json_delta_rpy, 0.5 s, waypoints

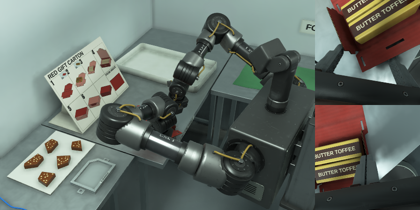R 498 -69 59, 27 -9 -96, -41 -91 -3, 1. L 490 72 35, 43 -26 -87, -86 -42 -30, 90. Base. Camera -154 959 1023, 46 -66 -59, -82 -57 -1

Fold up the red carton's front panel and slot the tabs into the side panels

{"right": {"position": {"x": -7.8, "y": 6.0, "z": -7.9}, "rotation": {"roll": -2.7, "pitch": -7.2, "yaw": 0.2}, "grip": 0.00}, "left": {"position": {"x": 6.2, "y": -13.8, "z": 2.6}, "rotation": {"roll": -4.3, "pitch": 8.4, "yaw": -0.4}}, "base": {"forward": -0.1, "left": 0.0, "turn_left": 0.0}}
